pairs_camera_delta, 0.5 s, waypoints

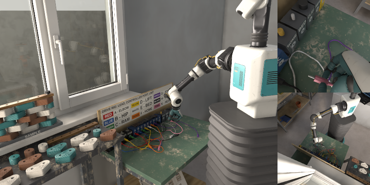R 234 219 1680, -41 89 20, 64 13 76, 1, tips 18 35 106, 19 57 107, 7 46 62, -10 44 55, -22 42 50. Base. Camera 783, -4 -95 -30

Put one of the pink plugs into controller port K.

position x=-23 y=+1 z=+23 rotation rx=-2.6 ry=+3.7 rz=-1.5 grip=-1 thumb thumb_x=+0 thumb_y=+9 thumb_z=-4 index index_x=+1 index_y=-9 index_z=-5 middle middle_x=+0 middle_y=+0 middle_z=+0 ring ring_x=+0 ring_y=+0 ring_z=+0 little little_x=+1 little_y=+0 little_z=+0 | base forward=-1 left=+0 turn_left=+0.0
